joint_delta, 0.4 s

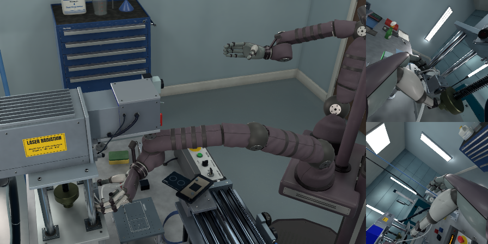R joints 0 -9 -4 123 107 39 -44, 531 -90 1284, 32 95 6, 95 -32 2, 114, tips 15 -24 137, 21 109 141, 4 109 141, -13 110 136, -28 111 118. L joints 40 43 15 44 73 -52 -10, 654 837 1123, 70 67 -26, 70 -72 2, 83, tips 15 7 140, 24 -92 141, 6 -91 140, -8 -32 70, -22 -32 62. Torso joints 505. Camera -16 1635 2103, 35 -75 -56, -90 -44 3

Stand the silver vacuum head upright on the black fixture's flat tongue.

L499523510458520500455501t500500500i500500500m500500500r500500500l501500499
